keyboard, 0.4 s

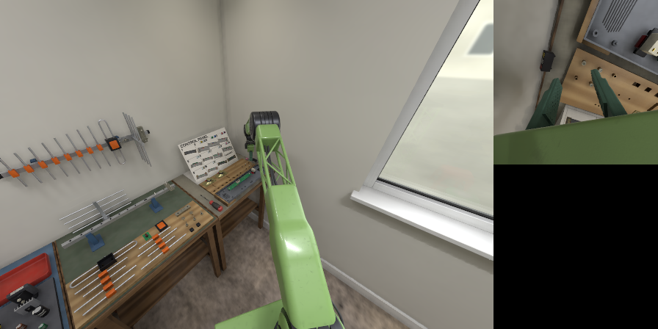R 35 704 1128, 4 100 2, -5 2 -100, 52. Base. Camera 760, 0 56 83, 100 0 0

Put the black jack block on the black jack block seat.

> d4 f3 w10 i2 q14 l4
